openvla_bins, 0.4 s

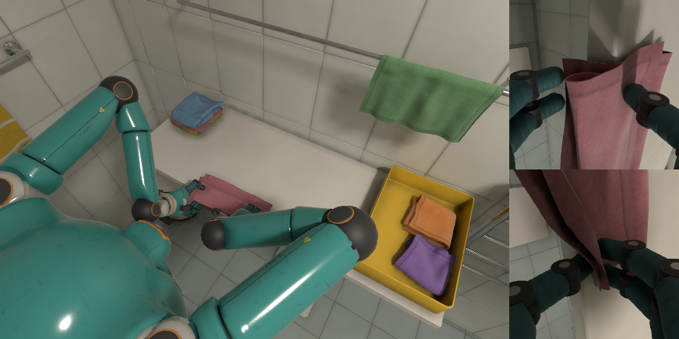R -3 152 875, 35 2 94, 40 -91 -13, 0, tips 0 -7 144, 12 9 145, -12 9 146. L -186 90 964, 41 -7 91, 35 -91 -23, 45, tips 0 31 145, 12 -31 146, -12 -31 147. Base. Camera 1667, -2 -61 -79

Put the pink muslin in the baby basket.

128 128 128 128 128 128 0 128 128 128 128 128 128 128 128 128 130 124 128 136 132 125 48 128 118 125 128 136 127 128 136 127 128 128 128
